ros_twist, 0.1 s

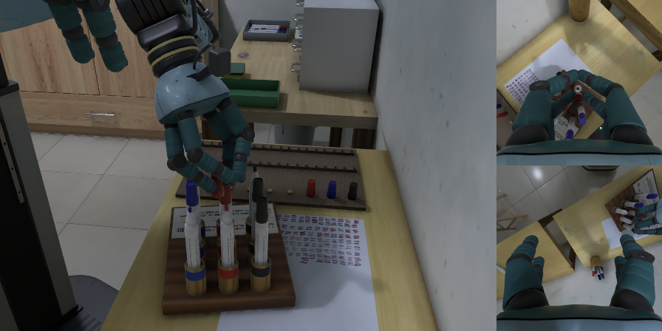R 536 -221 1137, 0 0 -100, 0 100 0, 112, tips 19 -66 131, 19 66 131, -19 66 131, -19 -66 131. L 550 -17 955, 56 -16 -81, -28 -96 0, 0, tips 19 4 130, 19 -7 130, -19 -13 131, -19 12 130. Base. Camera 822 -383 1241, -47 72 -51, 84 55 0

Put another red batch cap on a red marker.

right_twist: {linear: {x: 0.000, y: 0.000, z: 0.000}, angular: {x: 0.00, y: 0.00, z: 0.00}}
right_gripper: {position: 0.112}
right_thumb: {thumb_x: 0.000, thumb_y: 0.000, thumb_z: 0.000}
right_index: {index_x: 0.000, index_y: 0.000, index_z: 0.000}
right_middle: {middle_x: 0.000, middle_y: 0.000, middle_z: 0.000}
right_ring: {ring_x: 0.000, ring_y: 0.000, ring_z: 0.000}
left_twist: {linear: {x: 0.026, y: -0.008, z: -0.008}, angular: {x: 0.00, y: 0.00, z: 0.00}}
left_gripper: {position: 0.000}
left_thumb: {thumb_x: 0.000, thumb_y: 0.000, thumb_z: 0.000}
left_index: {index_x: 0.000, index_y: 0.000, index_z: 0.000}
left_middle: {middle_x: 0.000, middle_y: 0.003, middle_z: -0.012}
left_ring: {ring_x: 0.000, ring_y: -0.005, ring_z: -0.011}
cmd_vel: {linear: {x: 0.000, y: 0.000}, angular: {z: 0.00}}
